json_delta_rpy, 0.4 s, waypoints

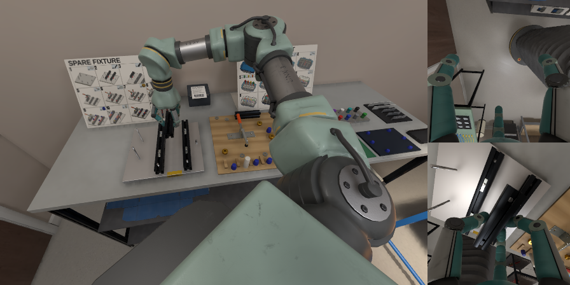R 534 -250 135, 2 2 -100, -57 -82 -3, 26, tips 0 -28 147, 13 13 143, -11 12 143. L 307 333 323, 0 0 -100, 0 -100 0, 142, tips 0 82 147, 71 -41 147, -71 -41 147. Base. Head -43 49. Camera 83 -53 552, 48 -45 -75, -68 -74 0

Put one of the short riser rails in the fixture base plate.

{"right": {"position": {"x": 55.5, "y": 124.9, "z": -0.5}, "rotation": {"roll": 1.2, "pitch": -1.0, "yaw": 0.7}, "grip": 0.08, "thumb": {"thumb_x": 0.0, "thumb_y": 16.7, "thumb_z": -6.3}, "index": {"index_x": -3.0, "index_y": -10.0, "index_z": -3.0}, "middle": {"middle_x": 3.1, "middle_y": -13.1, "middle_z": -4.1}}, "left": {"position": {"x": 0.1, "y": 1.3, "z": -0.3}, "rotation": {"roll": 0.0, "pitch": -0.1, "yaw": 0.0}}, "base": {"forward": 0.0, "left": 0.1, "turn_left": 0.0}}
